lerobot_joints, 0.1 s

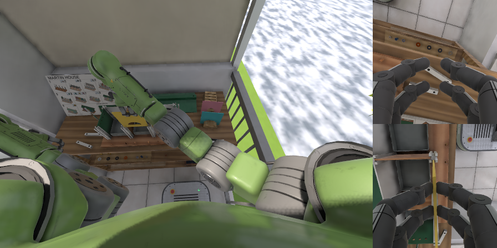R joints -48 51 30 31 120 148 -12, 480 248 312, -2 -1 -100, -100 0 2, 0, tips 18 -7 145, 18 7 146, -18 7 146, -18 -7 146. L joints 60 13 60 37 125 141 -11, 334 642 216, 0 0 -100, -24 97 0, 13, tips 19 14 146, 18 -15 146, -18 -14 146, -18 15 147. Torso joints 774. Base. Camera 100 1 824, 50 -3 -86, -5 -100 0
{"right_j1.pos": -47.8, "right_j2.pos": 51.2, "right_j3.pos": 29.9, "right_j4.pos": 30.9, "right_j5.pos": 120.1, "right_j6.pos": 148.4, "right_j7.pos": -12.4, "right_grip.pos": 0, "right_thumb_x.pos": 18.4, "right_thumb_y.pos": -6.7, "right_thumb_z.pos": 145.2, "right_index_x.pos": 18.4, "right_index_y.pos": 6.8, "right_index_z.pos": 145.7, "right_middle_x.pos": -18.4, "right_middle_y.pos": 7.0, "right_middle_z.pos": 145.9, "right_ring_x.pos": -18.4, "right_ring_y.pos": -6.5, "right_ring_z.pos": 146.1, "left_j1.pos": 60.3, "left_j2.pos": 12.7, "left_j3.pos": 60.2, "left_j4.pos": 36.8, "left_j5.pos": 125.1, "left_j6.pos": 141.2, "left_j7.pos": -11.1, "left_grip.pos": 10, "left_thumb_x.pos": 18.5, "left_thumb_y.pos": 14.3, "left_thumb_z.pos": 146.2, "left_index_x.pos": 18.4, "left_index_y.pos": -14.6, "left_index_z.pos": 146.4, "left_middle_x.pos": -18.4, "left_middle_y.pos": -14.5, "left_middle_z.pos": 146.4, "left_ring_x.pos": -18.4, "left_ring_y.pos": 14.7, "left_ring_z.pos": 146.8, "t1.pos": 773.8, "forward.pos": 0.0, "left.pos": 0.0, "turn_left.pos": 0.0}

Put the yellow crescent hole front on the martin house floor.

{"right_j1.pos": -47.8, "right_j2.pos": 50.5, "right_j3.pos": 29.3, "right_j4.pos": 32.0, "right_j5.pos": 120.8, "right_j6.pos": 147.7, "right_j7.pos": -11.8, "right_grip.pos": 0, "right_thumb_x.pos": 18.4, "right_thumb_y.pos": 13.7, "right_thumb_z.pos": 132.8, "right_index_x.pos": 18.4, "right_index_y.pos": -25.2, "right_index_z.pos": 124.5, "right_middle_x.pos": -18.4, "right_middle_y.pos": -26.0, "right_middle_z.pos": 123.9, "right_ring_x.pos": -18.4, "right_ring_y.pos": 26.3, "right_ring_z.pos": 124.1, "left_j1.pos": 60.3, "left_j2.pos": 12.7, "left_j3.pos": 60.2, "left_j4.pos": 36.8, "left_j5.pos": 125.1, "left_j6.pos": 141.3, "left_j7.pos": -11.1, "left_grip.pos": 10, "left_thumb_x.pos": 18.5, "left_thumb_y.pos": 14.3, "left_thumb_z.pos": 146.2, "left_index_x.pos": 18.4, "left_index_y.pos": -14.6, "left_index_z.pos": 146.5, "left_middle_x.pos": -18.4, "left_middle_y.pos": -15.0, "left_middle_z.pos": 146.7, "left_ring_x.pos": -18.4, "left_ring_y.pos": 14.8, "left_ring_z.pos": 146.0, "t1.pos": 773.8, "forward.pos": 0.2, "left.pos": -0.1, "turn_left.pos": 0.0}
